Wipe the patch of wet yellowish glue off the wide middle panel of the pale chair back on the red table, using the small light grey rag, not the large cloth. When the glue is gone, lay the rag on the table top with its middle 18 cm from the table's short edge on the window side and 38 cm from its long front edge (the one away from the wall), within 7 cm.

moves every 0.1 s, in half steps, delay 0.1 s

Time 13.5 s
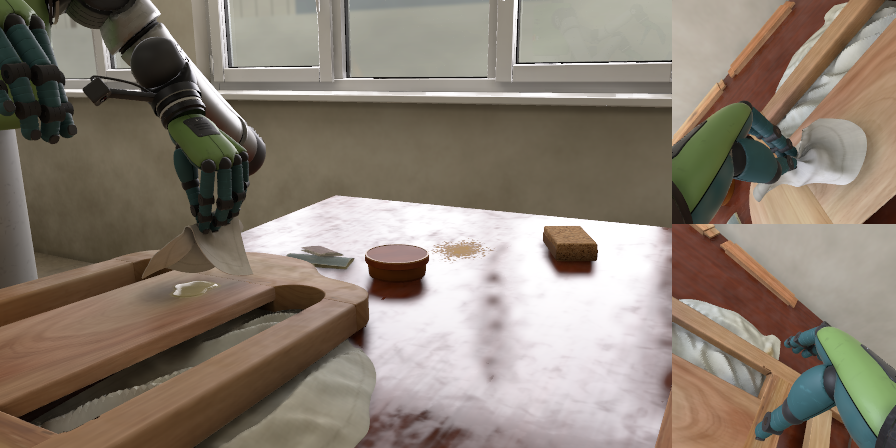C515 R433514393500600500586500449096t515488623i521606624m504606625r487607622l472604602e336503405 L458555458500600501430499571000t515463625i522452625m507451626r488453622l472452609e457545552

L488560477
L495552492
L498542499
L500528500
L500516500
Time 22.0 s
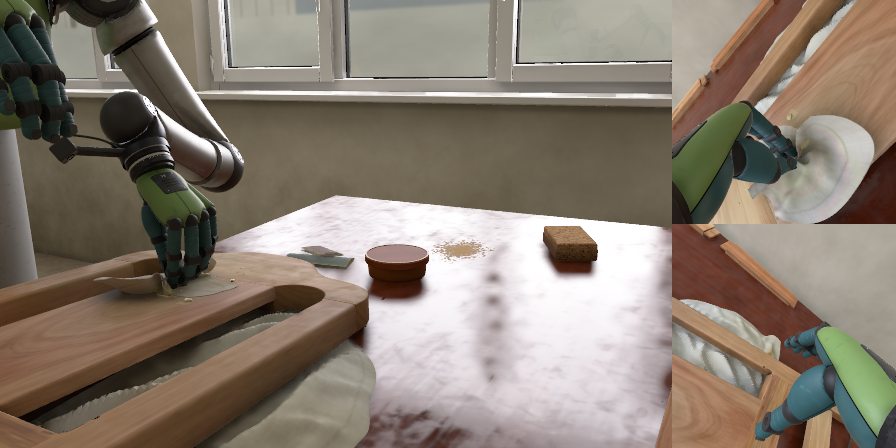C515 R433514393500600500586500449096t515488623i521606624m504606625r487607622l472604602e336503405 L448571455500600501430500571000t515463625i522452625m507451626r488453622l472452609e446552553

L487506494
L487506494
L488508493
L488508493
L487506494
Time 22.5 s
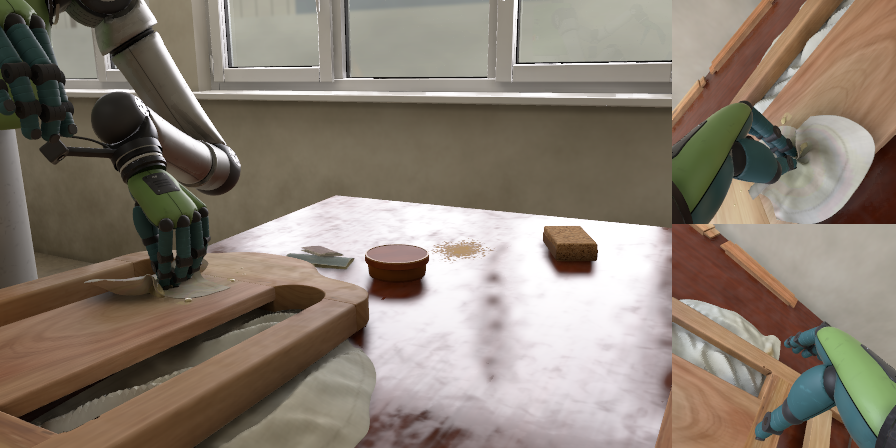C515 R433514393500600500586500449096t515488623i521606624m504606625r487607622l472604602e336503405 L446571454501600501430500571000t515463625i522452625m507451626r488453622l472452609e445553551

L485506493
L488508493
L488508493
L488506493
L486506492499502502500
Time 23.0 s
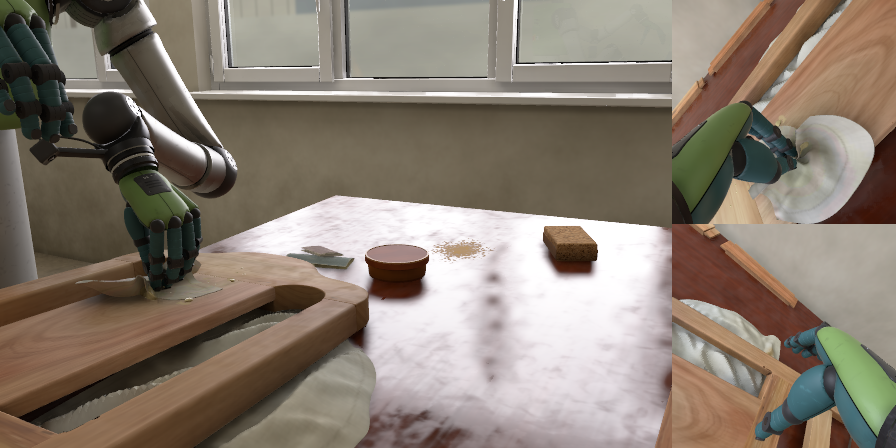C515 R433514393500600500586500449096t515488623i521606624m504606625r487607622l472604602e336503405 L444571452500600501430500571000t515463625i522452625m507451626r488453622l472452609e444554548

L488506493
L487508494
L489506495
hold
hold
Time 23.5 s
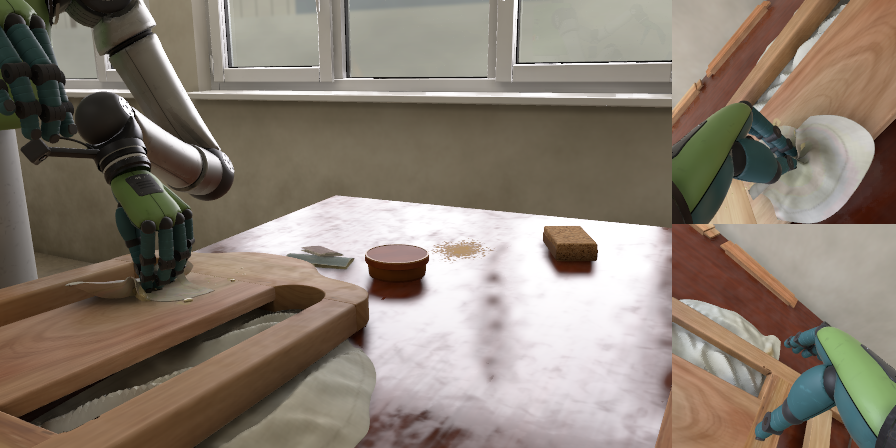C515 R433514393500600500586500449096t515488623i521606624m504606625r487607622l472604602e336503405 L441570451500600500430500572000t515463625i522452625m507451626r488453622l472452609e443554547

hold
hold
hold
hold
hold
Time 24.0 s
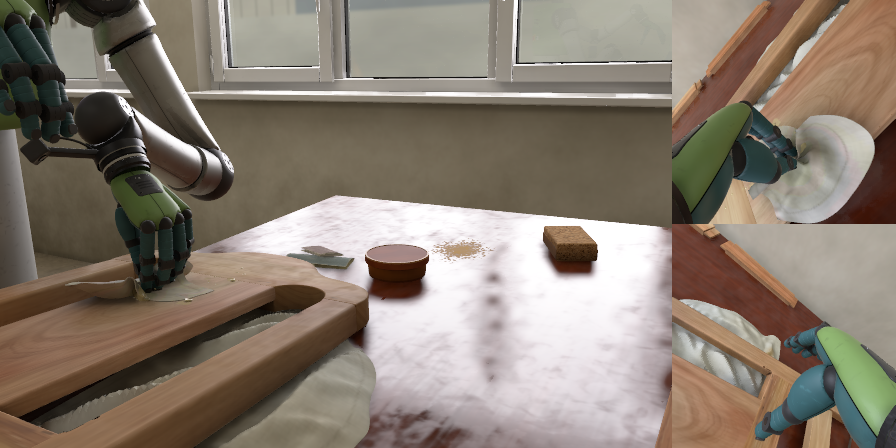C515 R433514393500600500586500449096t515488623i521606624m504606625r487607622l472604602e336503405 L441570451500600500430500572000t515463625i522452625m507451626r488453622l472452609e442554547

hold
hold
L498492499
L499474502
L502450504
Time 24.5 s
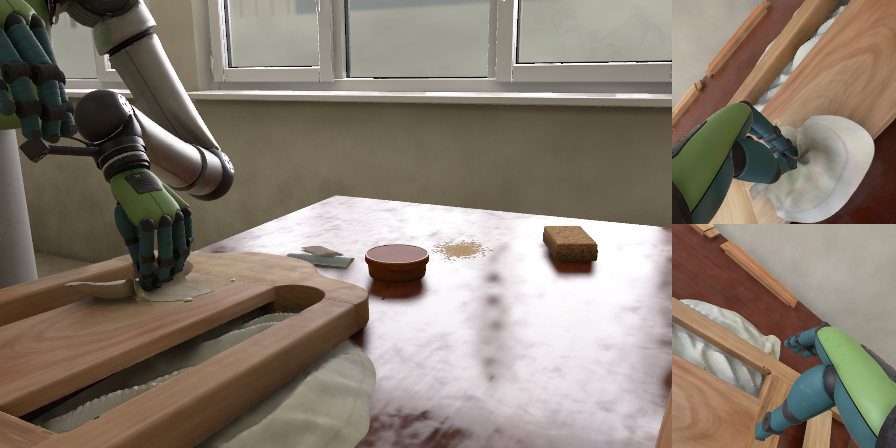C515 R433514393500600500586500449096t515488623i521606624m504606625r487607622l472604602e336503405 L441569451500600500430500572000t515463625i522452625m507451626r488453622l472452609e443554546

L508428507
L517420518
L530430535
L546448551
L554474561
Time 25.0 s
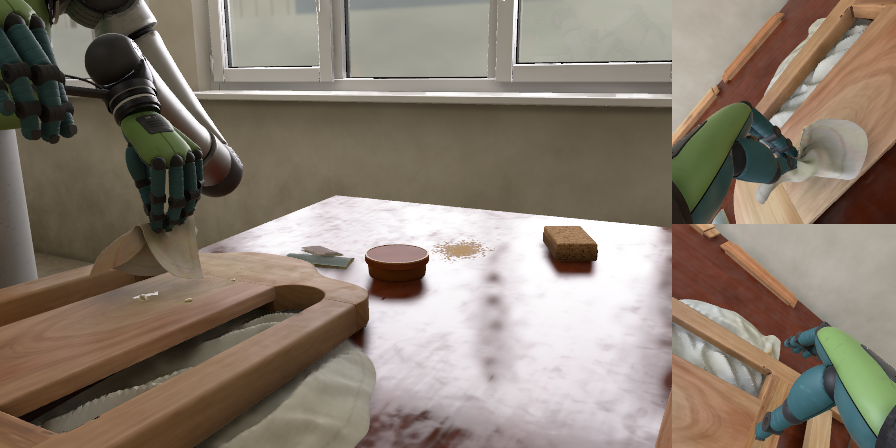C515 R433514393500600500586500449096t515488623i521606624m504606625r487607622l472604602e336503405 L447551457500600500430500572000t515463625i522452625m507451626r488453622l472452609e447552542

L560490567
L560496567
L562498568501500498500
L560500567
L556500562
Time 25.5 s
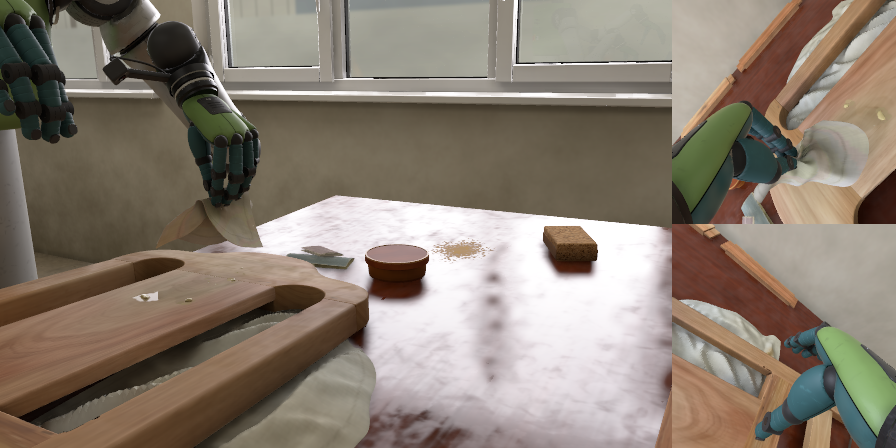C515 R433514393500600500586500449096t515488623i521606624m504606625r487607622l472604602e335503405 L463549475500600500430500572000t515463625i522452625m507451626r488453622l472452609e453546563

L546498551
L535498538
L525500529
L514500516
L506500506
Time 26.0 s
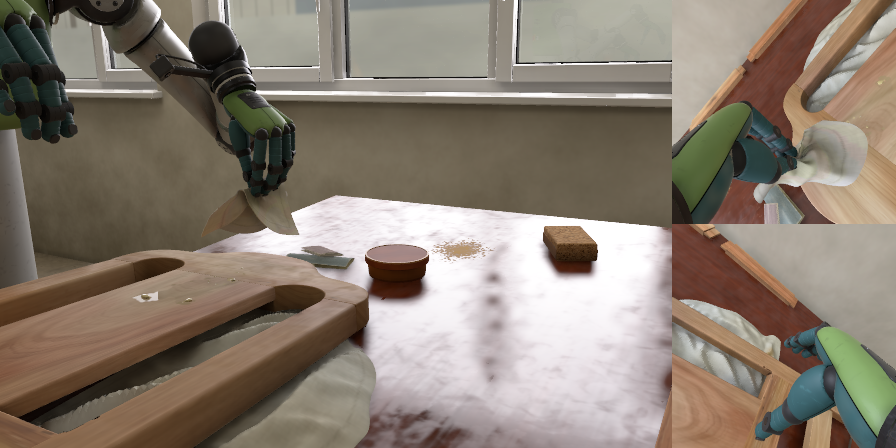C515 R433514393500600500586500449096t515488623i521606624m504606625r487607622l472604602e335503405 L474548486500600500430500571000t515463625i522452625m507451626r488453622l472452609e453539579

hold
hold
hold
hold
hold
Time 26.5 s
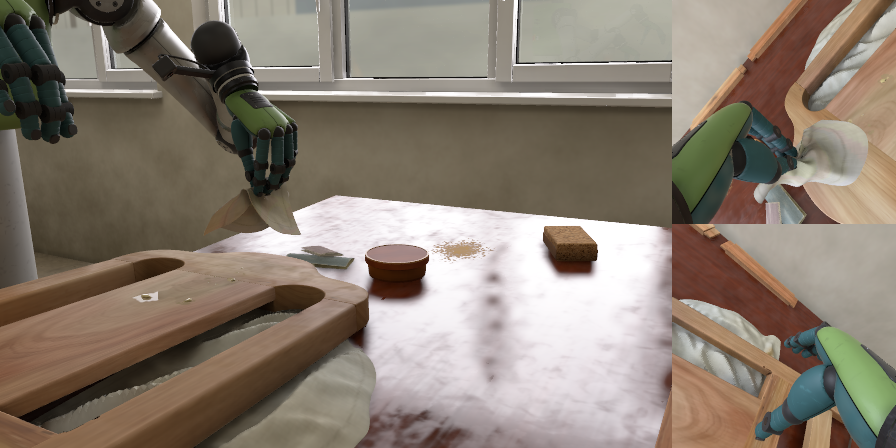C515 R433514393500600500586500449096t515488623i521606624m504606625r487607622l472604602e336503405 L474548486500600500430500571000t515463625i522452625m507451626r488453622l472452609e453539580

hold
hold
hold
hold
hold
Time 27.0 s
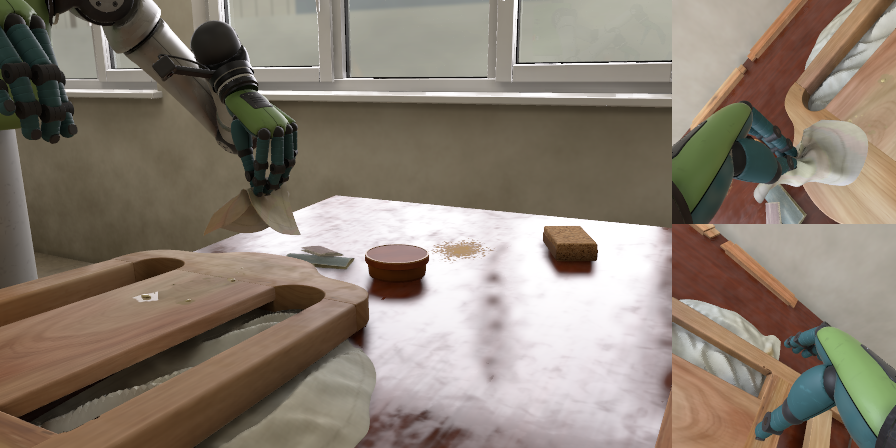C515 R433514393500600500586500449096t515488623i521606624m504606625r487607622l472604602e336503405 L474548486500600500430500571000t515463625i522452625m507451626r488453622l472452609e453539580

L494500491
L478502478500498500500
L460502457500494500500
L444504438500492500500
L436506428500490500500
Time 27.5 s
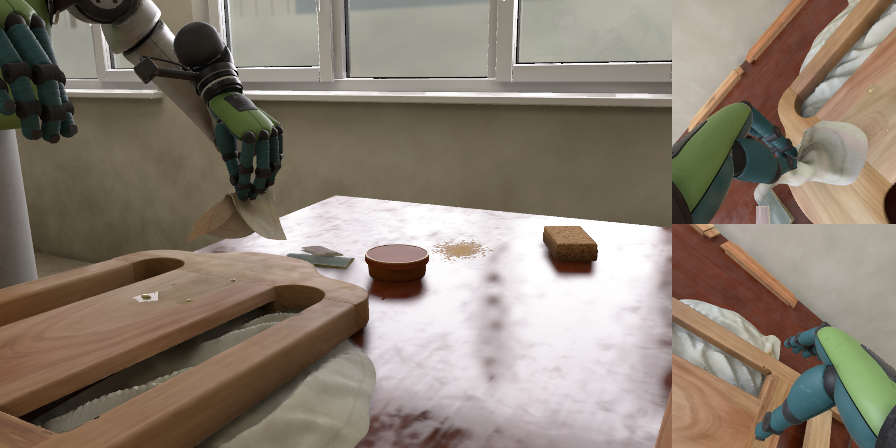C515 R433514393500600500586500449096t515488623i521606624m504606625r487607622l472604602e336503405 L468549480500600500428500569000t515463625i522452625m507451626r488453622l472452609e454542574

L433506425500490500500
L433504425500492500500
L433506425499492502500
L432506426499490502500
L429508424500490500500
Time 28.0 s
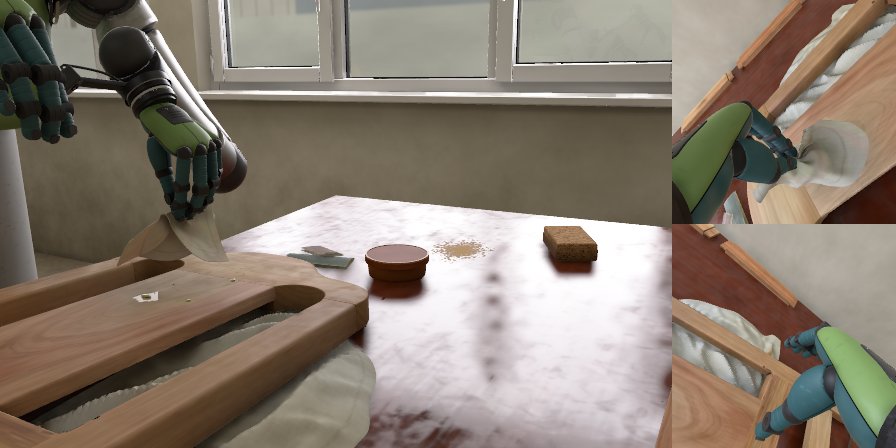C515 R433514393500600500586500449096t515488623i521606624m504606625r487607622l472604602e336503405 L449550459500600500422500563000t515463625i522452625m507451626r488453622l472452609e449551546

L434518427500492500500
L441534431500492500500
L452550445500492500500
L469560467500492500500
L485560486497494501500
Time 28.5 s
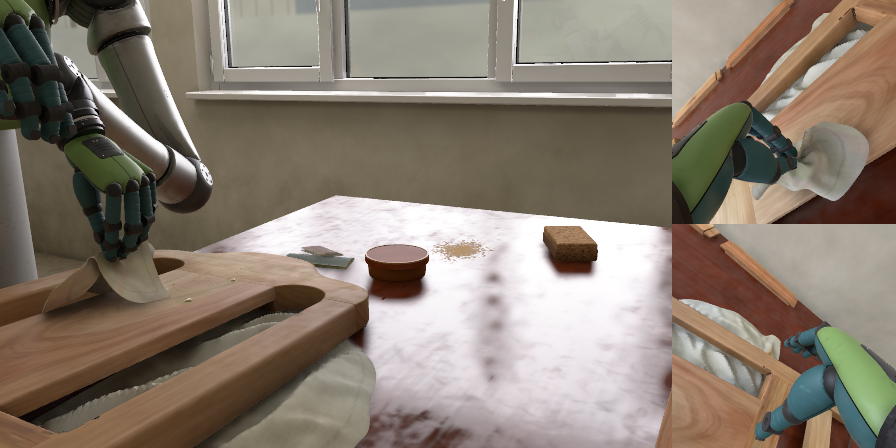C515 R433514393500600500586500449096t515488623i521606624m504606625r487607622l472604602e336503405 L433559442500600501417499556000t515463625i522452625m507451626r488453622l472452609e437555526

L494550494497496501500
L498534499
L500518500
L502510501
L500508500
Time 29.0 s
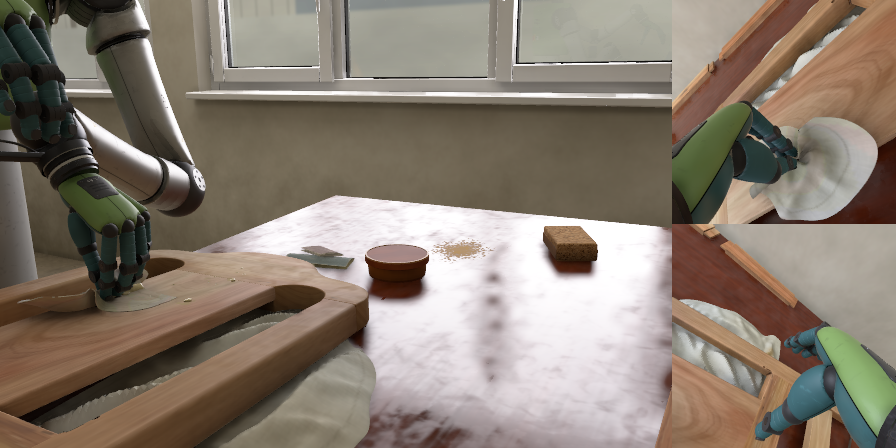C515 R433514393500600500586500449096t515488623i521606624m504606625r487607622l472604602e336503405 L432569441500600500416500554000t515463625i522452625m507451626r488453622l472452609e433557530

L500506500
L499506502
hold
hold
L500506500
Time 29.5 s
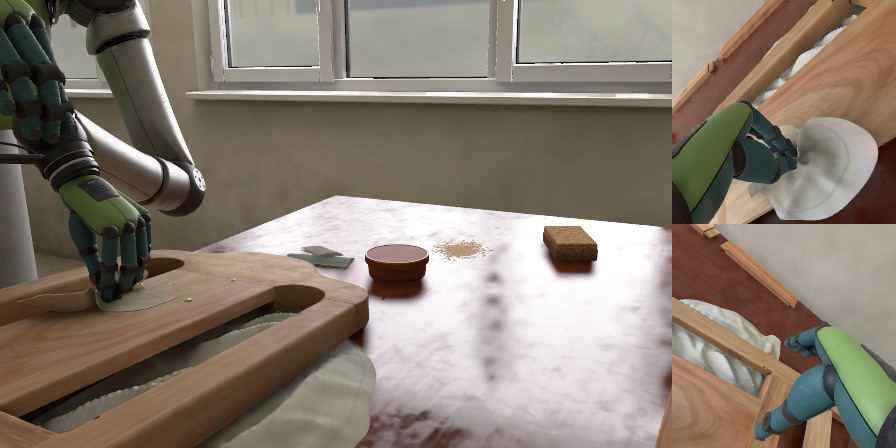C515 R433514393500600500586500449096t515488623i521606624m504606625r487607622l472604602e336503405 L432569441500600500416500554000t515463625i522452625m507451626r488453622l472452609e433557530

hold
hold
hold
hold
hold
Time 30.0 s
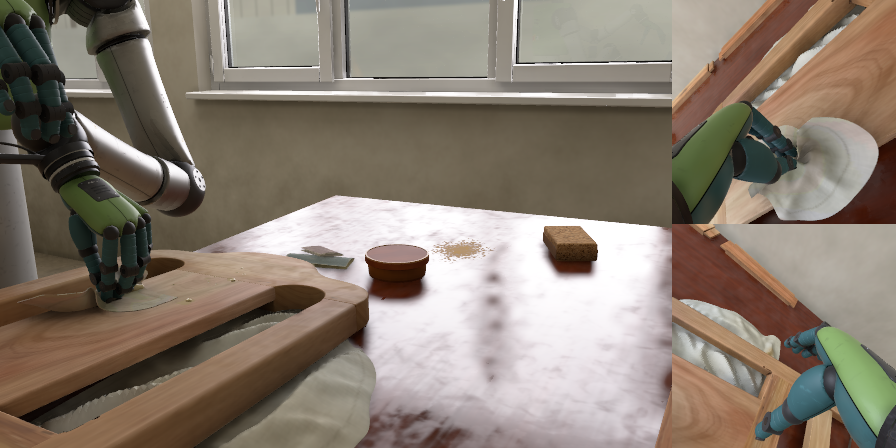C515 R433514393500600500586500449096t515488623i521606624m504606625r487607622l472604602e336503405 L432569441500600500416500554000t515463625i522452625m507451626r488453622l472452609e433557530

hold
hold
L499494502
L500472500
L501448498
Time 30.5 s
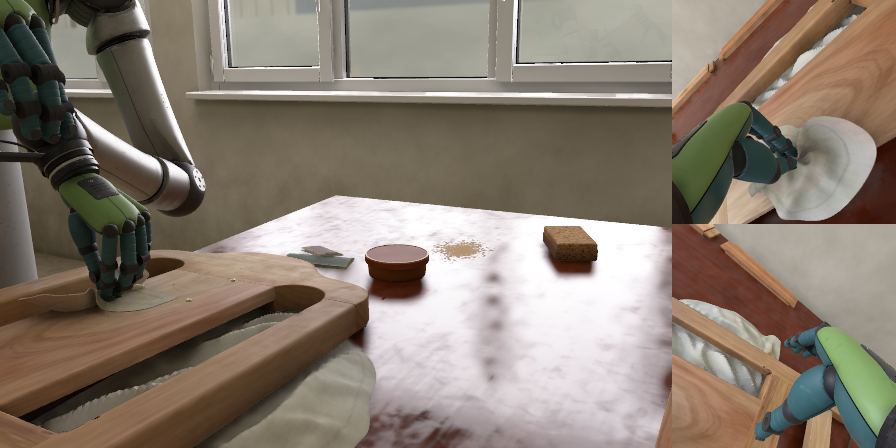C515 R433514393500600500586500449096t515488623i521606624m504606625r487607622l472604602e336503405 L432568441500600500416500554000t515463625i522452625m507451626r488453622l472452609e433557530

L504428498
L519432488
L543446472
L553484467
L548530471
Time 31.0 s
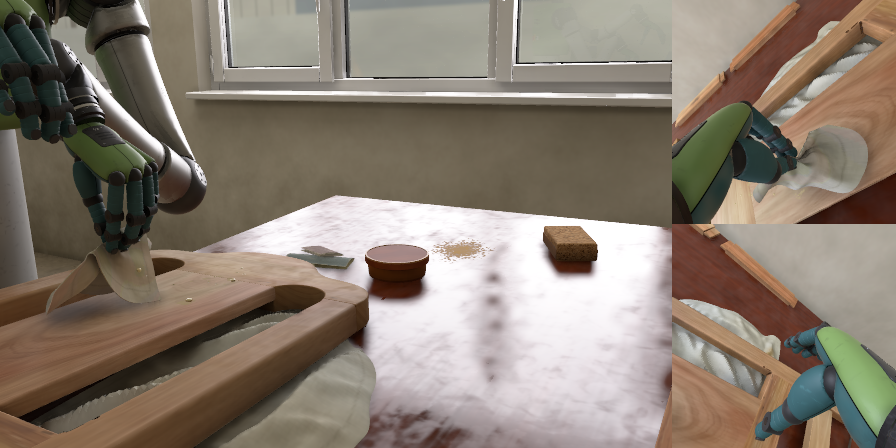C515 R433514393500600500586500449096t515488623i521606624m504606625r487607622l472604602e336503405 L438553437500600500416500554000t515463625i522452625m507451626r488453622l472452609e435554520

L533558480
L515564490
L503556499
L499546502
L500532500
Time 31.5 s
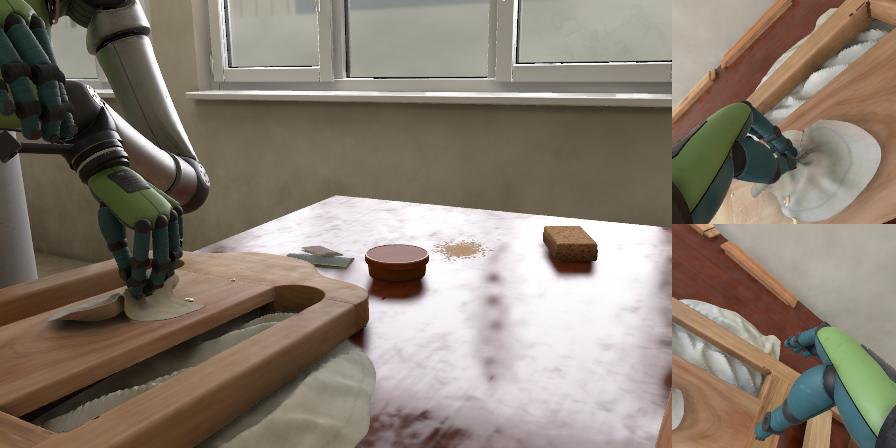C515 R433514393500600500586500449096t515488623i521606624m504606625r487607622l472604602e336503405 L443567433500600500416499554000t514463625i522452625m507451626r488453622l472452609e436555524

L500518500
L499510502
hold
hold
L499506502
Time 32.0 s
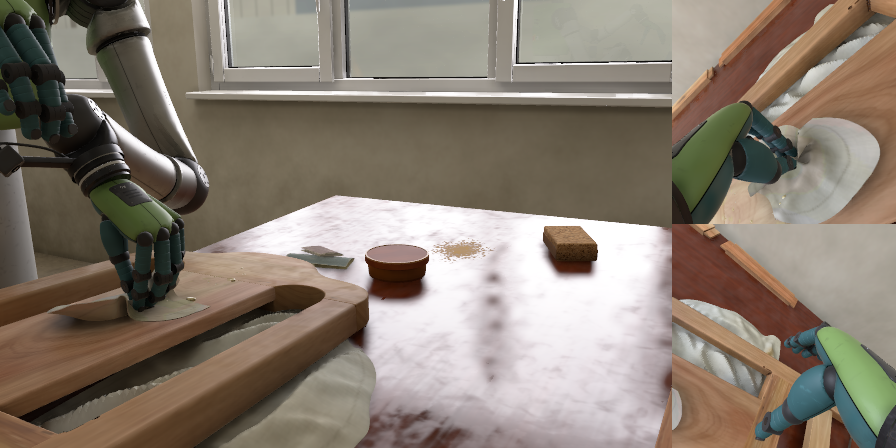C515 R433514393500600500586500449096t515488623i521606624m504606625r487607622l472604602e336503405 L443569433500600500416500554000t514463625i522452625m507451626r488453622l472452609e435555526

hold
hold
hold
hold
hold
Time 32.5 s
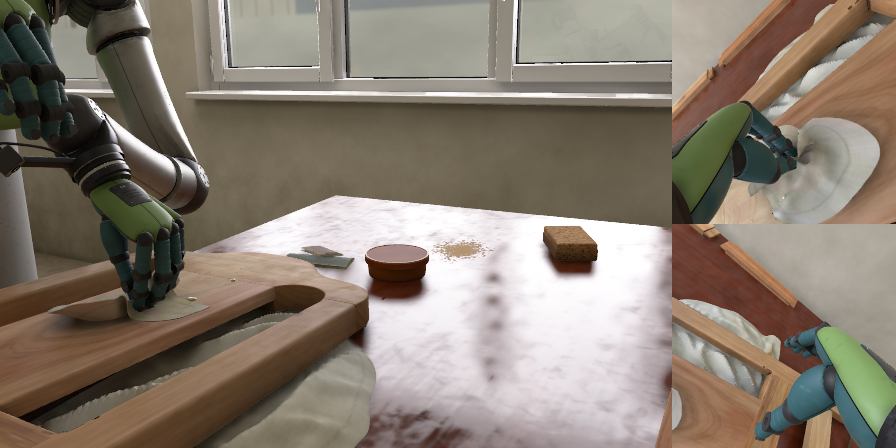C515 R433514393500600500586500449096t515488623i521606624m504606625r487607622l472604602e336503405 L443569433500600500416500554000t514463625i522452625m507451626r488453622l472452609e435555526

hold
L499494502
L501476503
L504452505
L505430510
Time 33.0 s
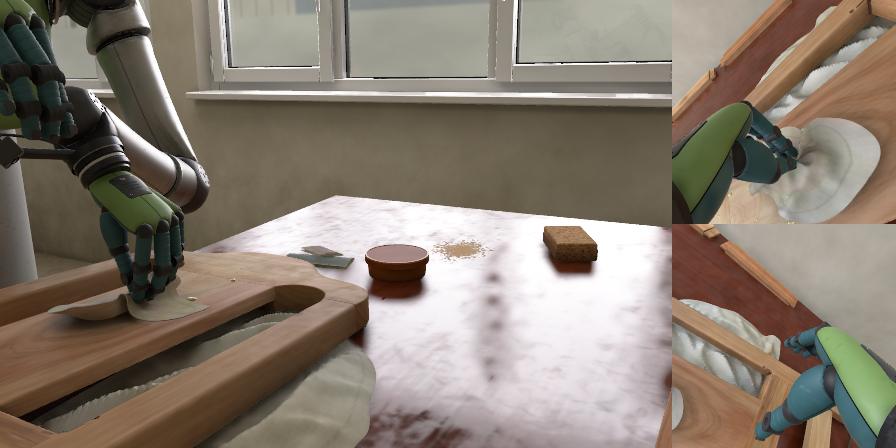C515 R433514393500600500586500449096t515488623i521606624m504606625r487607622l472604602e336503405 L444566434500600500416500554000t514463625i522452625m507451626r488453622l472452609e435555525

L513422524
L526430546
L536450564
L541474574
L545492581
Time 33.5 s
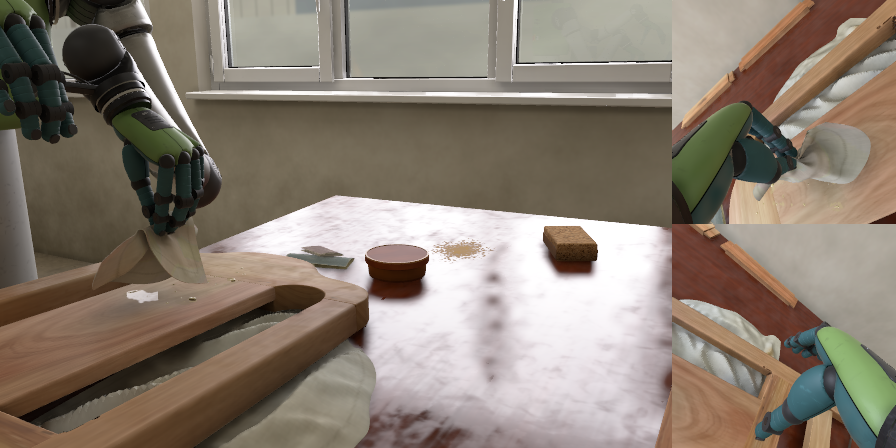C515 R433514393500600500586500449096t515488623i521606624m504606625r487607622l472604602e336503405 L450549445500600500416500554000t514463625i522452625m507451626r488453622l472452609e441553525

L547498585
L545498581
L546498582
L545498581
L545498581503500499500
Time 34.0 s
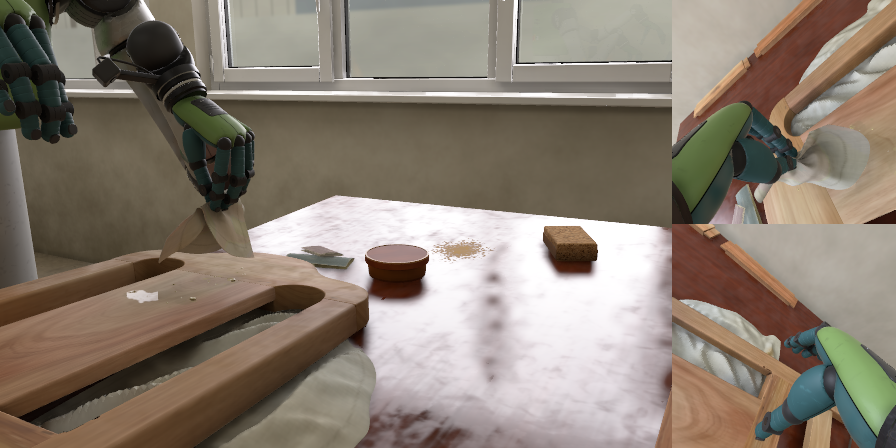C515 R433514393500600500586500449096t515488623i521606624m504606625r487607622l472604602e335503405 L463549467500600500416500554000t514463625i522452625m507451626r488453622l472452609e446553547

L541498574
L534496563
L525494548
L520494536
L513494522
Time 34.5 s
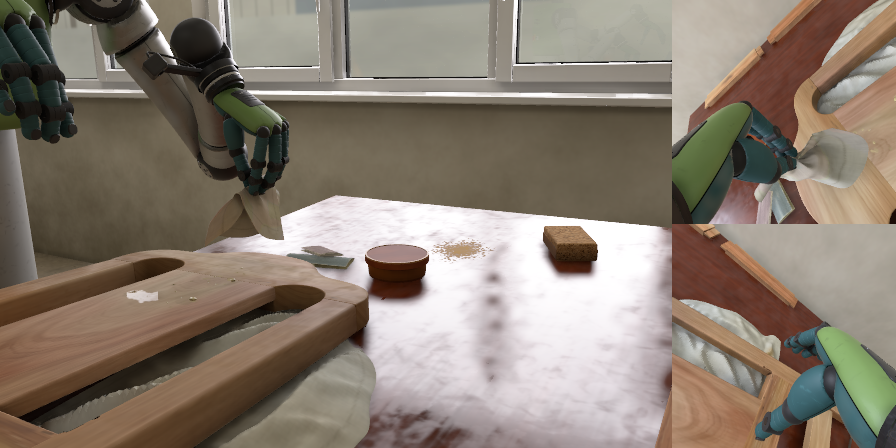C515 R433514393500600500586500449096t515488623i521606624m504606625r487607622l472604602e335503405 L473548485500600500416500554000t514463625i522452625m507451626r488453622l472452609e447549566

hold
hold
hold
hold
hold
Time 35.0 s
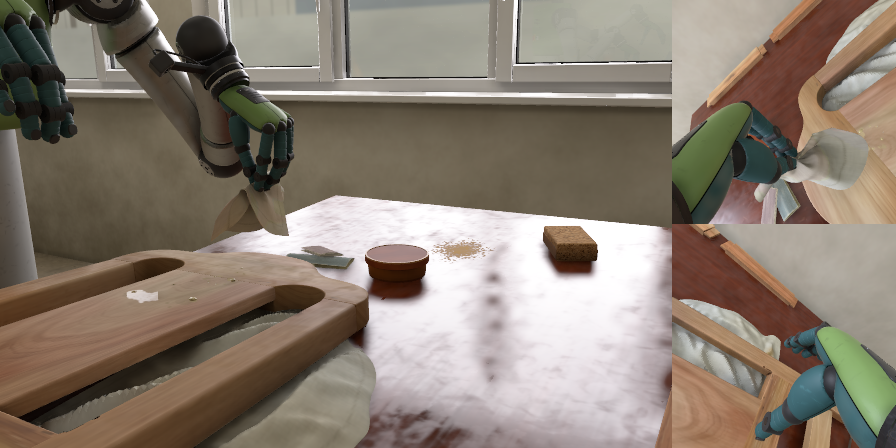C515 R433514393500600500586500449096t515488623i521606624m504606625r487607622l472604602e335503405 L474547486500600500416500554000t514463625i522452625m507451626r488453622l472452609e447548569

hold
hold
hold
hold
hold
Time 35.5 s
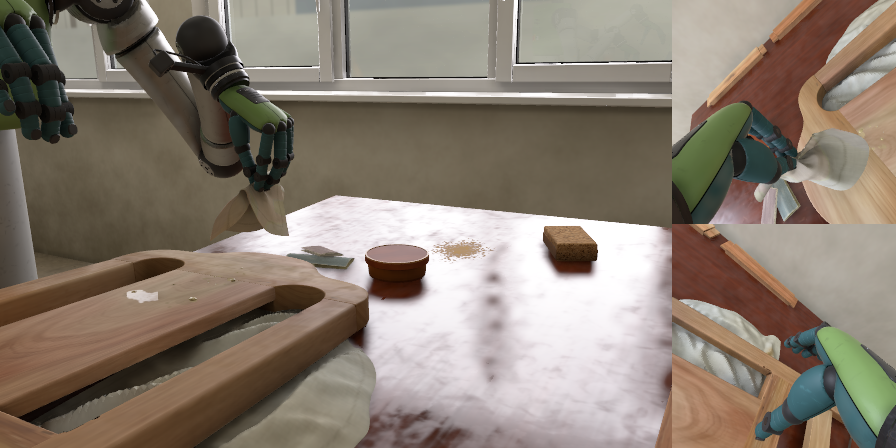C515 R433514393500600500586500449096t515488623i521606624m504606625r487607622l472604602e336503405 L474547486500600501416500554000t514463625i522452625m507451626r488453622l472452609e447548569

hold
hold
hold
hold
hold
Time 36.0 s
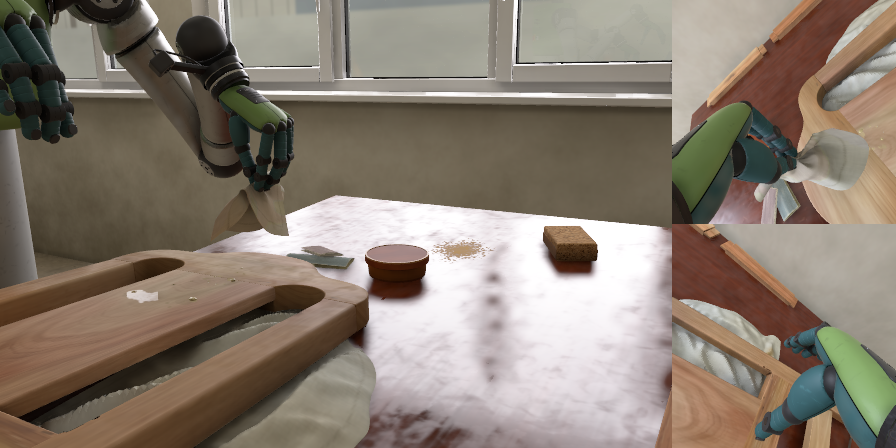C515 R433514393500600500586500449096t515488623i521606624m504606625r487607622l472604602e336503405 L474547486500600501416500554000t514463625i522452625m507451626r488453622l472452609e447548569

L498500496
L489502479
L480504460
L467504438
L457504425
